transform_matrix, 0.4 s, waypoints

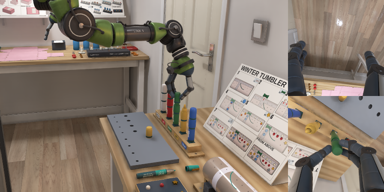R 589 -215 146, -4 9 -100, -53 84 10, 14, tips 0 -16 144, 12 15 146, -12 15 146. L 253 741 238, 0 0 -100, -100 0 0, 126, tips 0 75 145, 12 -74 147, -12 -74 147. Base. Camera 72 -1178 519, 34 88 -33, 93 -36 2
right matrix: -0.849 -0.527 -0.042 0.589 -0.529 0.844 0.089 -0.215 -0.012 0.098 -0.995 0.146; gripper: 0.014; thumb: 0.000 -0.016 0.144; index: 0.012 0.015 0.146; middle: -0.012 0.015 0.146
left matrix: 0.000 -1.000 -0.002 0.253 -1.000 0.000 -0.002 0.741 0.002 0.002 -1.000 0.238; gripper: 0.126; thumb: 0.000 0.075 0.145; index: 0.012 -0.074 0.147; middle: -0.012 -0.074 0.147
base: 0.000 0.000 0.000

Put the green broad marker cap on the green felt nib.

right matrix: -0.849 -0.528 -0.042 0.589 -0.529 0.844 0.089 -0.215 -0.012 0.098 -0.995 0.142; gripper: 0.000; thumb: 0.000 -0.006 0.140; index: 0.012 0.006 0.142; middle: -0.012 0.006 0.143
